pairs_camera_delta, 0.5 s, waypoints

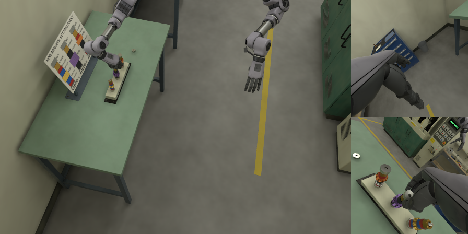R -386 -321 1914, -4 51 86, 99 -7 8, 26, tips 15 25 125, 22 66 126, 5 67 126, -11 40 66, -27 37 60. L 418 -201 1711, -3 50 87, 23 -84 49, 96, tips 15 12 123, 26 -105 124, 5 -106 125, -16 -106 122, -40 -102 103. Base. Camera 1677, 3 -50 -87

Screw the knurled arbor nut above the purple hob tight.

R: position x=+1 y=+0 z=-1 rotation rx=+0.4 ry=+4.1 rz=+6.8 grip=-18 thumb thumb_x=+1 thumb_y=+19 thumb_z=-5 index index_x=-1 index_y=-10 index_z=-2 middle middle_x=+0 middle_y=-9 middle_z=-3 ring ring_x=+0 ring_y=+0 ring_z=-3 little little_x=+0 little_y=+0 little_z=-3 | L: position x=+0 y=+0 z=+0 rotation rx=+0.1 ry=-0.1 rz=+0.1 | base forward=+0 left=+0 turn_left=+0.0
